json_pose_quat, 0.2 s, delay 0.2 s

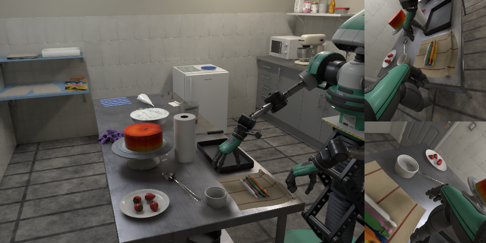R 627 -43 909, 0 0 -100, 98 18 1, 96, tips 16 -11 124, 21 106 124, 4 103 125, -12 102 122, -29 99 105. L 468 256 938, 1 0 -100, -60 80 0, 30, tips 15 -24 124, 21 -69 125, 4 -69 125, -13 -70 122, -27 -72 109. Base. Camera 1200 1125 1594, -28 -90 -34, -95 30 -1
{"right": {"position": [0.627, -0.043, 0.909], "rotation": [0.000, 0.640, 0.769, 0.003], "gripper": 0.096, "thumb": [0.016, -0.011, 0.124], "index": [0.021, 0.106, 0.124], "middle": [0.004, 0.103, 0.125], "ring": [-0.012, 0.102, 0.122], "little": [-0.029, 0.099, 0.105]}, "left": {"position": [0.468, 0.256, 0.938], "rotation": [0.003, -0.317, 0.948, 0.000], "gripper": 0.030, "thumb": [0.015, -0.024, 0.124], "index": [0.021, -0.069, 0.125], "middle": [0.004, -0.069, 0.125], "ring": [-0.013, -0.070, 0.122], "little": [-0.027, -0.072, 0.109]}, "base": [0.000, 0.000, 0.000]}

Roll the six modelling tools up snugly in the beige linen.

{"right": {"position": [0.628, -0.043, 0.908], "gripper": 0.081, "thumb": [0.015, 0.003, 0.124], "index": [0.021, 0.096, 0.125], "middle": [0.004, 0.095, 0.125], "ring": [-0.012, 0.094, 0.122], "little": [-0.028, 0.091, 0.108]}, "left": {"position": [0.473, 0.253, 0.938], "rotation": [0.003, -0.329, 0.944, 0.000], "gripper": 0.025, "thumb": [0.015, -0.027, 0.124], "index": [0.021, -0.068, 0.125], "middle": [0.004, -0.068, 0.125], "ring": [-0.013, -0.068, 0.122], "little": [-0.027, -0.070, 0.109]}}
